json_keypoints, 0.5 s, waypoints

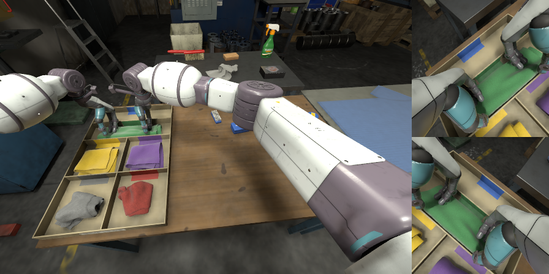R 744 231 855, -55 0 -84, 82 17 -54, 31, tips 21 32 153, 30 83 155, 6 84 155. L 746 406 855, -55 0 -83, -82 18 54, 31, tips 22 -32 153, 29 -84 155, 6 -83 154. Base. Head -6 50. Camera 205 -8 1408, 63 -6 -77, -10 -100 0
{"right": {"points": [809.8, 231.5, 955.0, 722.7, 226.7, 868.6, 765.0, 235.6, 840.8], "thumb": [21.4, 31.7, 153.2], "index": [29.8, 83.4, 154.7], "middle": [6.0, 83.8, 154.6]}, "left": {"points": [812.2, 406.0, 954.9, 725.0, 410.7, 868.7, 767.2, 401.5, 840.8], "thumb": [21.5, -31.8, 153.3], "index": [29.5, -84.0, 155.0], "middle": [6.0, -83.4, 154.0]}, "base": [0.0, 0.0, 0.000], "head": [-0.099, 0.881]}

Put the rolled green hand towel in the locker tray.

{"right": {"points": [804.7, 231.2, 949.3, 709.7, 226.5, 871.7, 749.4, 235.5, 839.8], "thumb": [20.9, 31.2, 153.1], "index": [29.8, 84.5, 153.7], "middle": [5.0, 84.7, 153.6]}, "left": {"points": [806.0, 405.1, 949.3, 710.9, 410.0, 871.9, 750.6, 400.9, 839.8], "thumb": [21.6, -31.8, 153.5], "index": [29.2, -85.1, 155.0], "middle": [5.8, -84.7, 155.0]}, "base": [0.1, 0.0, 0.000]}
